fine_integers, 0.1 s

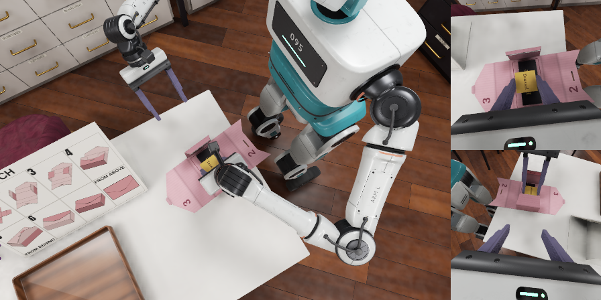R 465 -129 967, -9 54 -84, 99 16 0, 88. L 436 78 880, 8 -45 -89, -99 -16 -1, 55. Base. Camera 482 313 1793, -11 -27 -95, -88 48 -3
46459,-12888,96669,-17242,-20226,-5078,8798,43613,7846,88032,21203,-18148,5188,5500,0,0,0

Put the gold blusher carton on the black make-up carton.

46481,-12887,96655,-17249,-20232,-5072,8798,42775,7724,87631,21170,-18088,5144,8200,1,1,0
